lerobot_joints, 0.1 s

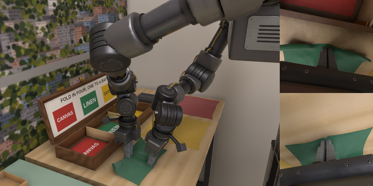R joints 22 -3 -70 79 -47 -85 127, 345 60 16, 28 -4 -96, 18 98 1, 3. L joints 67 -2 -126 71 -51 -11 -24, 440 40 13, 0 0 -100, -18 -98 0, 2. Torso joints 944. Base. Camera 151 756 553, 30 -89 -35, -95 -32 -1
{"right_j1.pos": 22.4, "right_j2.pos": -3.1, "right_j3.pos": -69.8, "right_j4.pos": 78.8, "right_j5.pos": -47.2, "right_j6.pos": -84.6, "right_j7.pos": 126.6, "right_grip.pos": 3, "left_j1.pos": 67.4, "left_j2.pos": -2.5, "left_j3.pos": -125.7, "left_j4.pos": 71.0, "left_j5.pos": -50.5, "left_j6.pos": -11.0, "left_j7.pos": -23.8, "left_grip.pos": 2, "t1.pos": 943.8, "forward.pos": 0.0, "left.pos": 0.0, "turn_left.pos": 0.0}

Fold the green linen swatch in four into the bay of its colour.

{"right_j1.pos": 21.0, "right_j2.pos": -2.1, "right_j3.pos": -67.6, "right_j4.pos": 82.9, "right_j5.pos": -48.7, "right_j6.pos": -86.6, "right_j7.pos": 126.1, "right_grip.pos": 5, "left_j1.pos": 68.9, "left_j2.pos": -2.9, "left_j3.pos": -125.2, "left_j4.pos": 73.7, "left_j5.pos": -53.3, "left_j6.pos": -12.7, "left_j7.pos": -20.9, "left_grip.pos": 0, "t1.pos": 943.3, "forward.pos": 0.2, "left.pos": 0.0, "turn_left.pos": 0.0}
